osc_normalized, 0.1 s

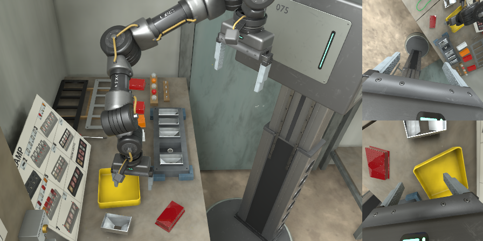R 492 -239 84, 0 1 -100, 65 -76 -1, 101. L 314 -39 541, 0 0 -100, 0 -100 0, 110. Base. Camera 890 315 967, -55 -51 -66, -71 70 6

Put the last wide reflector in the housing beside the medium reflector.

[0.129, 0.064, -0.003, 0.003, 0.005, -0.018, -0.84, 0.000, 0.000, 0.000, 0.000, 0.000, 0.000, -1.00, 0.000, 0.000, 0.000]
